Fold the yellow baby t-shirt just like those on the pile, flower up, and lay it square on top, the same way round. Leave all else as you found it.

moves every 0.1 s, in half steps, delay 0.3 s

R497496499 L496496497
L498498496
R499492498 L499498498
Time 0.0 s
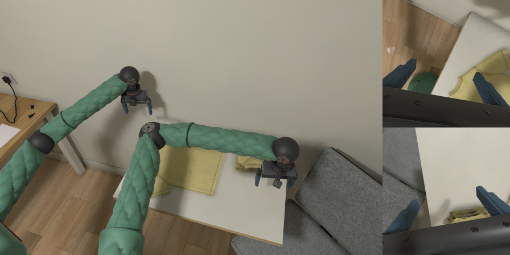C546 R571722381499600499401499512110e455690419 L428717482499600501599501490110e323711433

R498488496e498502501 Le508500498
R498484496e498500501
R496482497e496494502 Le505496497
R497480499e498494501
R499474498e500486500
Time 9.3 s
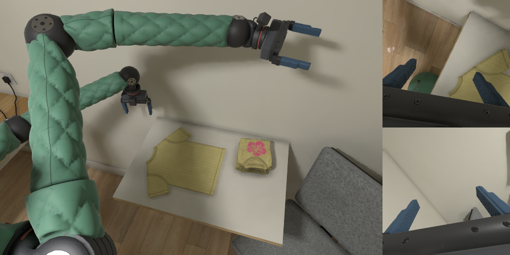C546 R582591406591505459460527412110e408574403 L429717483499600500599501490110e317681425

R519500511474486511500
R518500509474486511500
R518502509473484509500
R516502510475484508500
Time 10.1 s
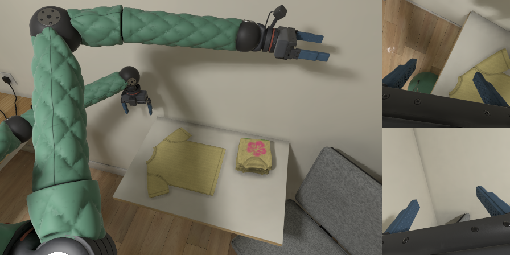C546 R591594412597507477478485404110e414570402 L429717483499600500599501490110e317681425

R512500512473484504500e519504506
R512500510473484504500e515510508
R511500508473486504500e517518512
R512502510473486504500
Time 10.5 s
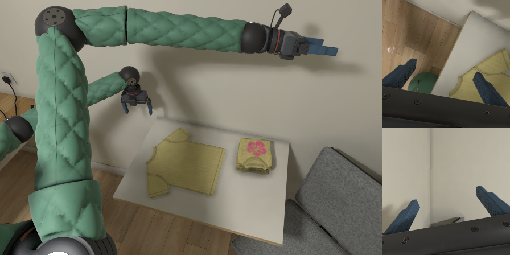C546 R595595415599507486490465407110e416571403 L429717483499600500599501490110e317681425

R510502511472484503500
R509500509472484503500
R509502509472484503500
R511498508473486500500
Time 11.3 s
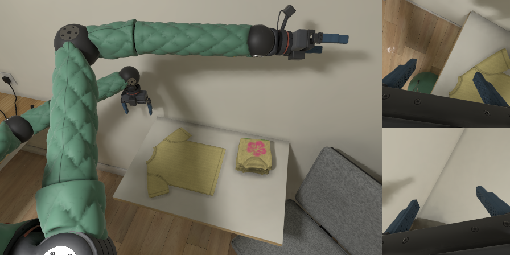C546 R600596420599510505510430429110e419589411 L429717483499600500599501490110e317681425

R504500507474484497500
R504500507471484496500
R505496506473484495500
R504500509473484495500
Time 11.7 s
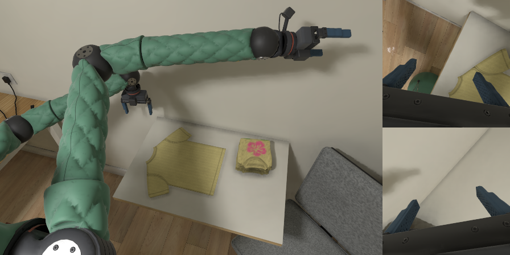C546 R602598423598511515517417447110e423608417 L429717483499600500599501490110e317681425

R503500510473484495500
R502500508474484493500e530564507
R502500508474484493500e528568506
R502502508474484493500
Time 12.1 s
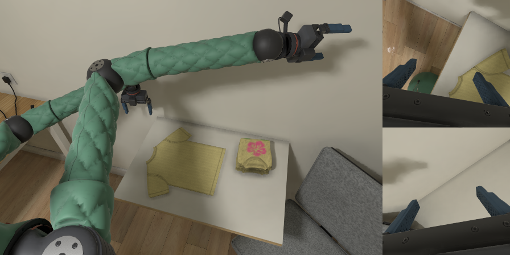C546 R604598426596512524519407467110e428620419 L429717482499600500599501490110e317681425

R502500508474484493500
R499498507474484493500
R499498507475484490500
R499498507475484490500
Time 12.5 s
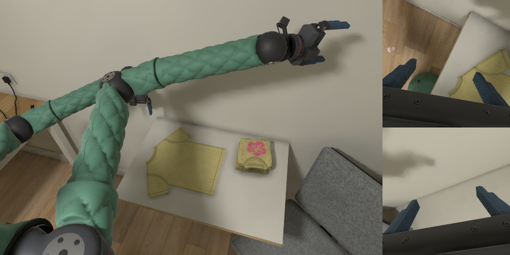C546 R605599428594513533517402489110e434632420 L429717483499600500599501490110e317682425

R499498507475484490500
R498498505475484490500
R496500506477484489500
R496500506477482489500
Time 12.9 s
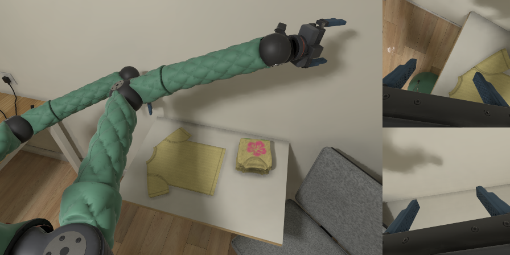C546 R605600430590514541510401510110e441641420 L429717483499600500599501490110e317682425

R496498504476482487500
R496500504476484487500
R496500504476484487500
R496500504478482487500
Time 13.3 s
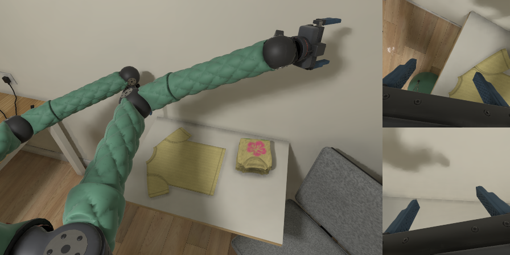C546 R605600432586514549500404528110e447649419 L429717483499600500599501490110e317682425

R494500505478482487500
R493500504477484485500
R493498504479484486500
R496498500487488491500
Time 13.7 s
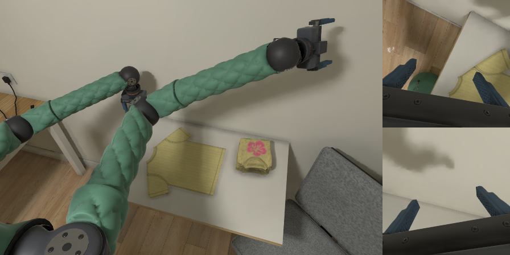C546 R604602434581516557486411544110e453657418 L429717483499600500599501490110e317682425

hold
hold
R495496498
hold
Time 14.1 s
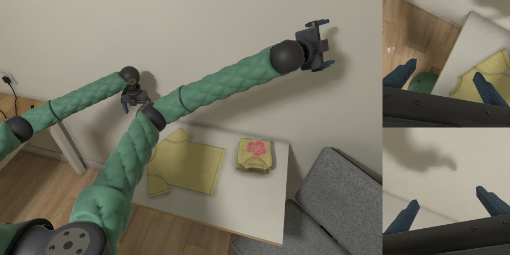C546 R604602435577516562477417551110e458662416 L429717482499600500599501490110e317682425

hold
Re508522494
Re531552482
R500496496e547574472
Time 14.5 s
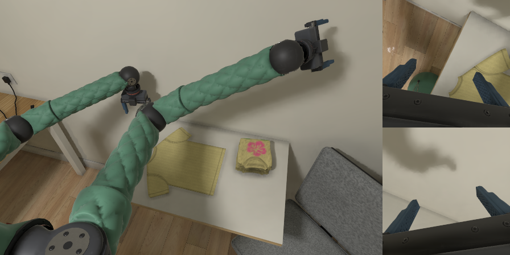C546 R603602435577516562477417551110e458662416 L429717483499600500599501490110e317682425

Re553578467
Re555578462
Re557576458
Re560572455
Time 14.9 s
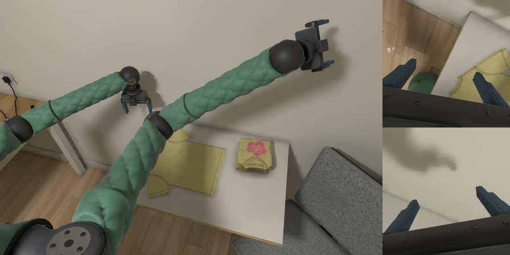C546 R604602435577517561477417551110e467674411 L429717482499600500599501489110e317682425

Re561568452
Re564560448
Re564558444
Re565550443
